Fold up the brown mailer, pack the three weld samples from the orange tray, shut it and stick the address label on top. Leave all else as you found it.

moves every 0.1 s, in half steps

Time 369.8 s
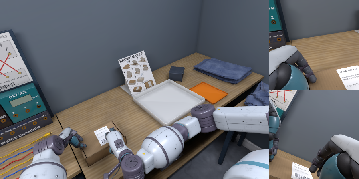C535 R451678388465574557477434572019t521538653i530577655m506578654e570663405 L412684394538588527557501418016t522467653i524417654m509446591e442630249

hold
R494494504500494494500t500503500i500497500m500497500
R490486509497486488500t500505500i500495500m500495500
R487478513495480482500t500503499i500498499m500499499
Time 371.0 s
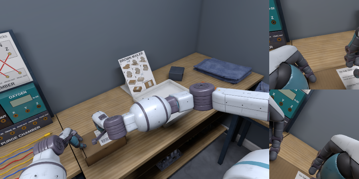C535 R435676412479592532449461577007t522544653i530572655m506572655e568638417 L412684394538588527557501418016t522467653i523417654m509446591e442630249

R481534525
R491526511500498500500
R496518506
hold
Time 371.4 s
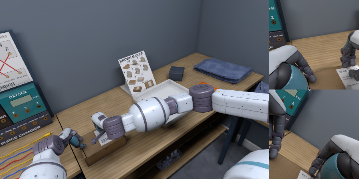C535 R433681414479593531448463577008t522545653i530573655m506573654e567640416 L412684394538588528557501418016t522467652i523416654m509446591e442630249

R498510504
hold
Rt499498501
Rt499497501
hold
R498510504
R502510498t499496501
R507510490
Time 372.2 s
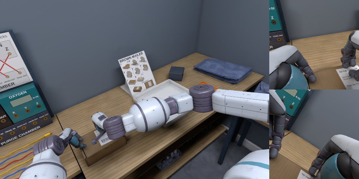C535 R433681414479593531449463577007t522545653i530573655m506573654e568640416 L412684394538588528557501418016t522467652i523416654m509446591e442630249

R513510477t499494502
R518510469
R522510463t499493502
R522510463t499492502
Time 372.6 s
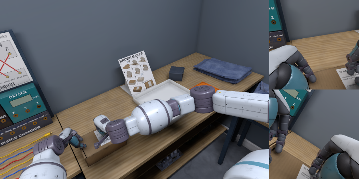C535 R437681408479593531449462577006t521546653i530573655m506573654e569642416 L412684394538588528557501418016t522467653i523417654m509446591e442630249

R522510463t499492502
R522510463t499491502
R520512465
R518512469t500491501
